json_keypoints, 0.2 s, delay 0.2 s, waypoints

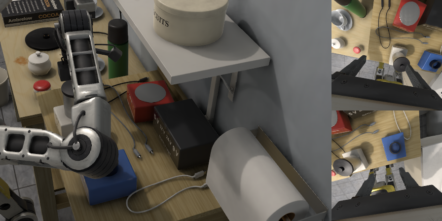R 306 -161 260, 0 0 -100, -4 -100 0, 68. L 386 120 275, 0 0 -100, 0 -100 0, 110. Camera 130 -1008 954, 33 69 -64, 92 -38 6
{"right": {"points": [306.1, -161.3, 379.7, 307.6, -117.6, 259.6, 304.2, -205.2, 259.7]}, "left": {"points": [385.8, 119.7, 395.5, 386.0, 54.7, 275.5, 385.7, 184.7, 275.5]}}

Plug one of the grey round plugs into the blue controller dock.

{"right": {"points": [359.5, -154.3, 319.6, 373.6, -130.7, 200.3, 353.5, -175.1, 199.1]}, "left": {"points": [385.7, 119.7, 395.7, 385.9, 54.6, 275.7, 385.7, 184.6, 275.6]}}
